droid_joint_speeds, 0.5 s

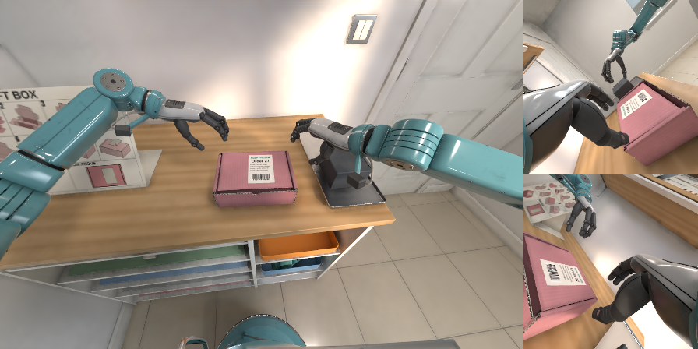R joints 75 61 -66 129 41 -43 42, 525 -132 153, 41 27 -87, 68 55 49, 62, tips 15 8 124, 21 85 125, 4 86 125. L joints 78 37 -53 75 118 -73 -59, 563 117 158, 2 -42 -91, -3 91 -42, 62, tips 15 -9 125, 21 -85 126, 4 -85 126. Torso joints 259. Base. Camera 167 -4 452, 67 -3 -74, -4 -100 0

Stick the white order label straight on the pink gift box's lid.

[0.33, 0.13, -0.13, -0.59, 1.92, 0.11, -1.90, 0.35, 0.000, 0.000, 0.000, 0.000, 0.000, 0.000, 0.000, 0.000, 0.000, 0.06, 0.12, 0.08, -0.15, 0.04, -0.25, -0.10, 0.35, 0.000, 0.000, 0.000, 0.000, 0.000, 0.000, 0.000, 0.000, 0.000, 0.000, 0.000, 0.000, 0.000]
